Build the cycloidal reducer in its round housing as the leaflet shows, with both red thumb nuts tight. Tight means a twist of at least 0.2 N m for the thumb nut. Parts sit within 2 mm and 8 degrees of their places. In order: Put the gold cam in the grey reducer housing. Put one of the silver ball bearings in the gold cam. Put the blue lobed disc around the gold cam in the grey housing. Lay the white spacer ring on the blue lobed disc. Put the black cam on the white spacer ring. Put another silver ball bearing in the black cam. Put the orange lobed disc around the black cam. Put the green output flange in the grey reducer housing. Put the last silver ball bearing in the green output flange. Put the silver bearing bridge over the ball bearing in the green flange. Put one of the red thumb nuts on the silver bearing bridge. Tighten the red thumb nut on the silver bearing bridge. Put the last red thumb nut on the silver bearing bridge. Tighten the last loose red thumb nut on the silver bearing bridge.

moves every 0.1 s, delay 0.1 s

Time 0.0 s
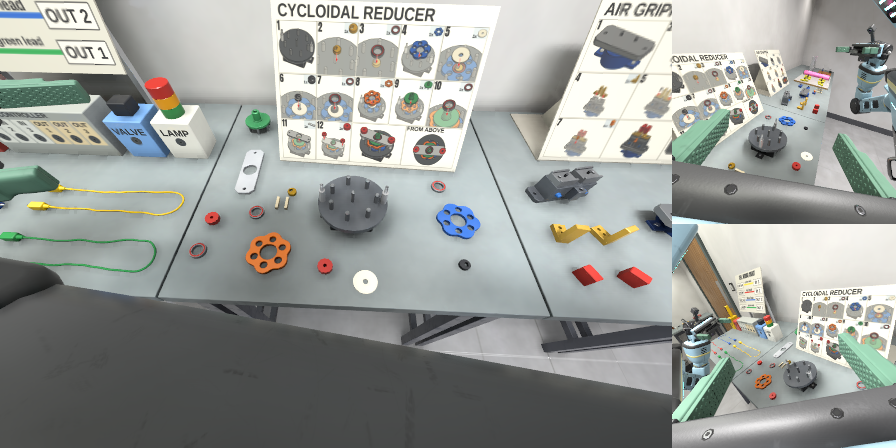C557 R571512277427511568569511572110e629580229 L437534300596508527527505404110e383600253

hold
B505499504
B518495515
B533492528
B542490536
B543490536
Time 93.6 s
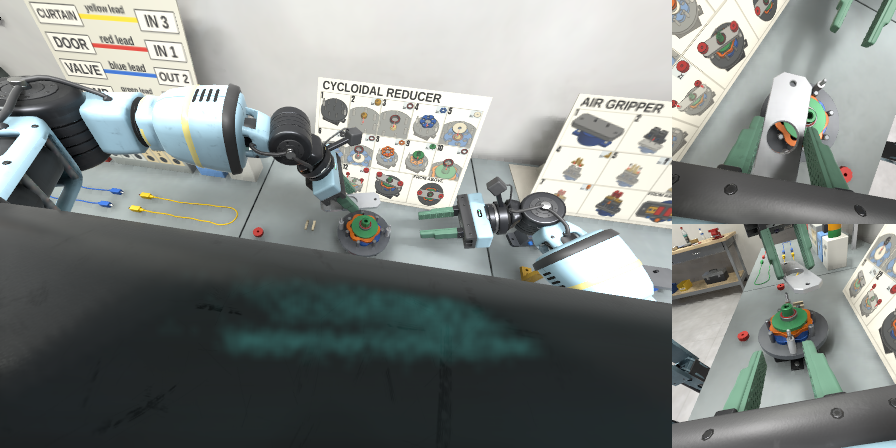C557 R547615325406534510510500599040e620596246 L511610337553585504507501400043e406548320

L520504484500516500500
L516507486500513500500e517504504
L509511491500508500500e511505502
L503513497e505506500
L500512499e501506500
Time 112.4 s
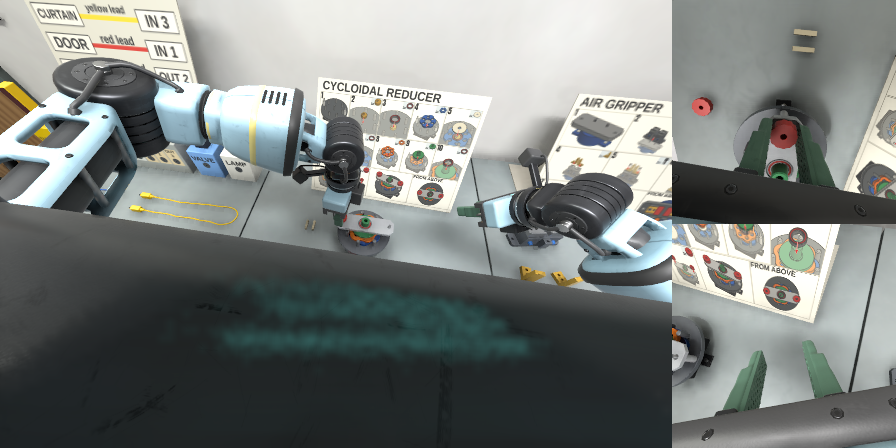C557 R575610333481580557595500531040e631582242 L502621334500600500531500595026e428546326

L500500500500523500500e502496501
L500500500500543500500
L500500500500553500500
L500501500500555500500
L500500499500555500500
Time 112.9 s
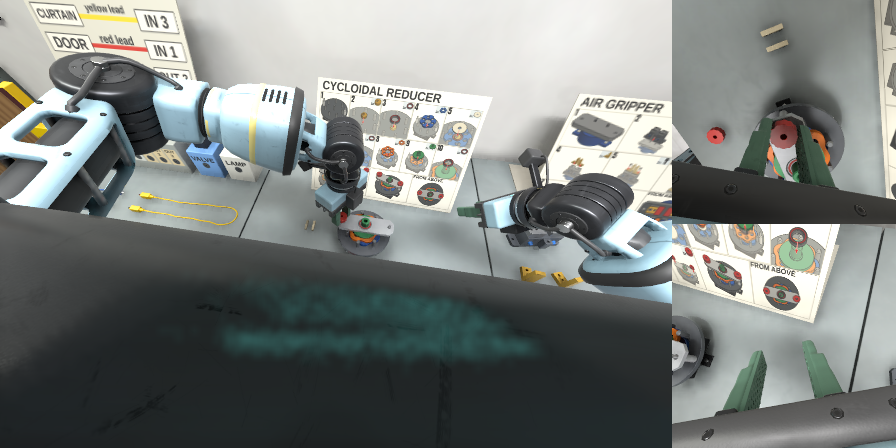C557 R575610333481580557595500531040e631582242 L502621334500600500568500574026e428545326

L500500499500555500500e502496500
L499500499500555501500
L499501499500555500500
L499500499500555500500
L499500499500555501500
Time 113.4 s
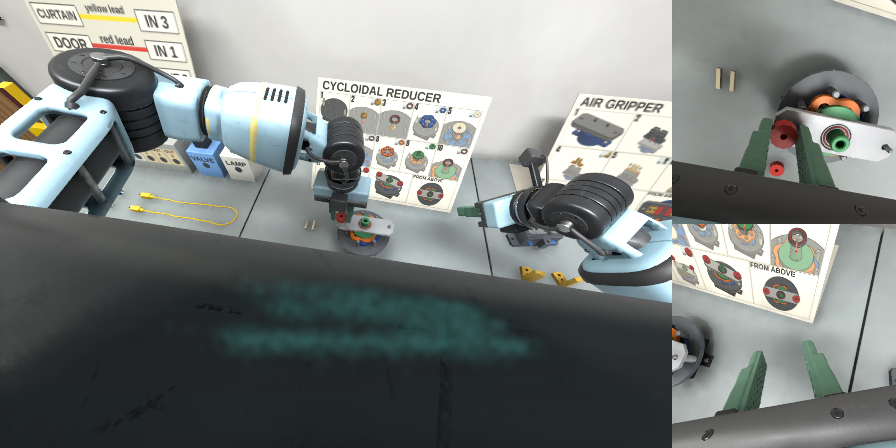C557 R575610333481580557595500531040e631582242 L503621334500600500596500471026e429544326

L499500499500555501500
L498500499500555500500e501495500
L498500499500555500500
L498500499500555501500
L498500500500554501500
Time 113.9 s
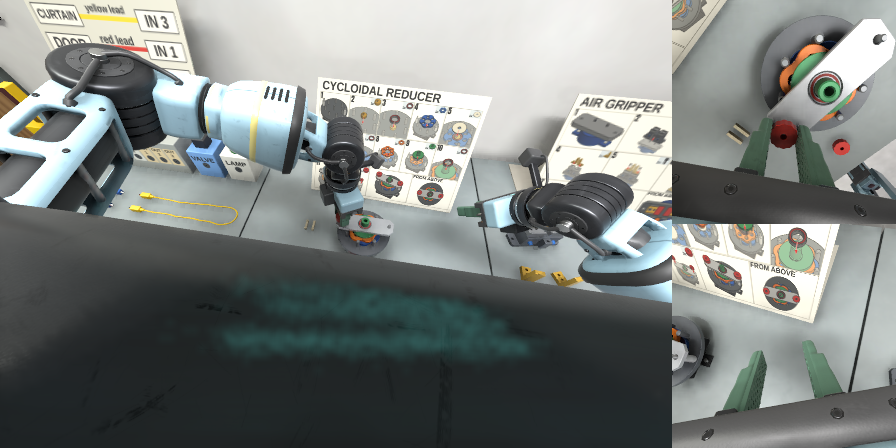C557 R575610333481580557595500531040e631582242 L503621333501600500535500406026e429542326

L498500500500555501500
L498500500500555501500
L498500500500555500500e500496500
L498500500500555500500
L498501501501555500500
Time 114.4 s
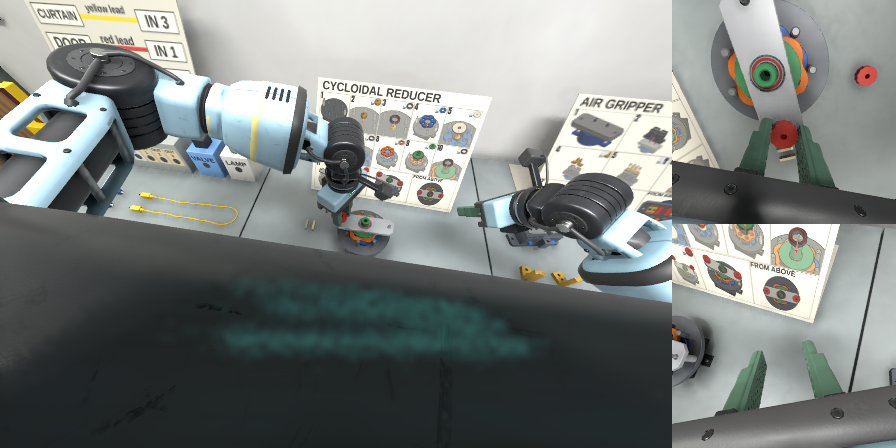C557 R575610333481580557595500531040e631582242 L502621333501600500431500428026e429542326

L499501501501555500500
L499501501500555500500
L499501501500554500500
L499501501500554500500
L499501501500555500500e502496500
